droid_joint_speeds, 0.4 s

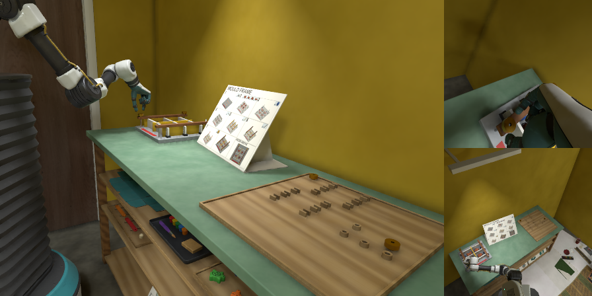R joints 14 28 96 12 -75 27, 514 -432 899, 0 0 -100, 91 -42 0, 22, tips 15 21 124, 15 72 126, 7 43 74, -10 40 66, -22 39 59. Torso joints 395. Base. Camera -966 -872 1126, 96 1 -27, 2 -100 5

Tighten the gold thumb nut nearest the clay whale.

[-0.02, -0.04, -0.16, -0.01, 0.18, -0.05, 0.77, 0.000, 0.000, 0.000, 0.000, 0.000, 0.000, 0.000, 0.000, 0.000, 0.000, 0.000, 0.000, 0.000, 0.000, 0.000, 0.000, 0.000, 0.000, 0.000]
